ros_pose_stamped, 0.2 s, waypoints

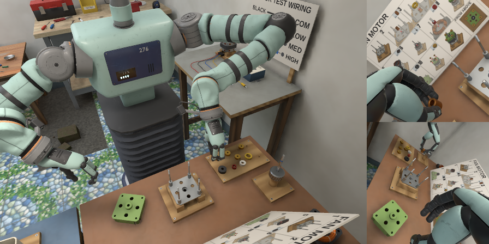R 409 -249 202, 0 0 -100, 49 87 0, 30, tips 13 18 104, 20 61 105, 5 61 105. L 454 106 144, 0 1 -100, -100 10 0, 7, tips 12 -28 104, 20 -49 105, 5 -48 105. Base. Camera 820 -140 664, -69 29 -66, 43 90 -5
right_pose: {position: {x: 0.4089, y: -0.2488, z: 0.2018}, orientation: {x: 0.252, y: 0.968, z: 0.000, w: 0.000}}
right_gripper: {position: 0.0303}
right_thumb: {thumb_x: 0.0126, thumb_y: 0.0179, thumb_z: 0.1041}
right_index: {index_x: 0.0201, index_y: 0.0608, index_z: 0.1054}
right_middle: {middle_x: 0.0053, middle_y: 0.0608, middle_z: 0.1053}
left_pose: {position: {x: 0.4541, y: 0.1061, z: 0.1436}, orientation: {x: -0.672, y: 0.740, z: 0.002, w: 0.002}}
left_gripper: {position: 0.0072}
left_thumb: {thumb_x: 0.0125, thumb_y: -0.0283, thumb_z: 0.1037}
left_index: {index_x: 0.0199, index_y: -0.0485, index_z: 0.1053}
left_middle: {middle_x: 0.0048, middle_y: -0.0478, middle_z: 0.1045}
base: {forward: 0.0000, left: 0.0000, turn_left: 0.000}

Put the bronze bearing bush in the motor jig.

right_pose: {position: {x: 0.4088, y: -0.2487, z: 0.2017}, orientation: {x: 0.252, y: 0.968, z: 0.001, w: 0.000}}
right_gripper: {position: 0.0305}
right_thumb: {thumb_x: 0.0130, thumb_y: 0.0178, thumb_z: 0.1038}
right_index: {index_x: 0.0195, index_y: 0.0609, index_z: 0.1047}
right_middle: {middle_x: 0.0053, middle_y: 0.0613, middle_z: 0.1050}
left_pose: {position: {x: 0.4558, y: 0.0636, z: 0.1512}, orientation: {x: -0.666, y: 0.746, z: 0.001, w: 0.002}}
left_gripper: {position: 0.0000}
left_thumb: {thumb_x: 0.0134, thumb_y: -0.0369, thumb_z: 0.1009}
left_index: {index_x: 0.0187, index_y: -0.0426, index_z: 0.1034}
left_middle: {middle_x: 0.0047, middle_y: -0.0443, middle_z: 0.1028}
